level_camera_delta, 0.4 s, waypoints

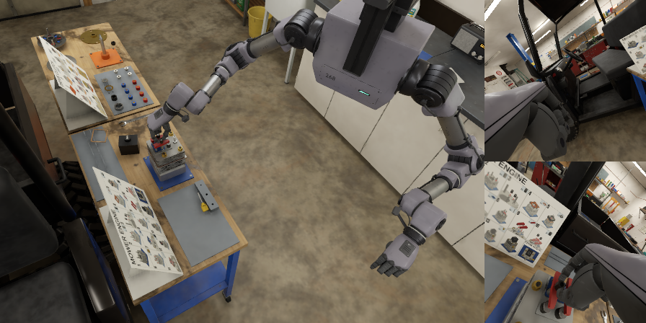R -241 1036 910, 1 100 0, -92 1 -38, 2, tips 14 34 124, 21 58 125, 5 44 64, -12 42 57, -27 39 53. L 502 977 381, -30 94 -18, 62 34 71, 0, tips 21 -44 80, 20 -47 125, 5 -44 74, -11 -40 66, -27 -37 60. Base. Camera 1256, 7 78 62, 100 -9 0

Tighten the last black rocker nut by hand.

R502501500501552501498t502505499i499496498m500501499r500500499l500500499 L500500500t500499500i500500500m500500500r500500500l500500500 B500500500
